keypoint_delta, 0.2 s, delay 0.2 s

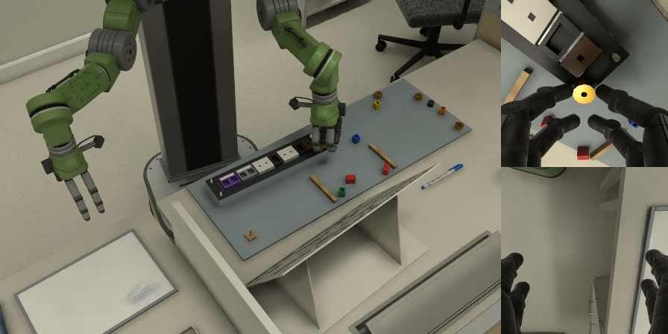R -421 1037 868, 0 100 0, 60 0 -80, 126, tips 18 -74 147, 18 74 147, -18 74 147, -18 -74 147. L 182 1060 1043, 13 99 -4, 33 -1 95, 23, tips 19 19 145, 18 -20 146, -18 -12 144, -18 12 144. Base. Camera 1129, -1 74 67, 100 2 0

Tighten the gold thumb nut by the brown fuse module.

R500500500i500500500m500500500r500500500 L500500500459500521532500540t500498501i500502500m500496502r500504502 B500500500
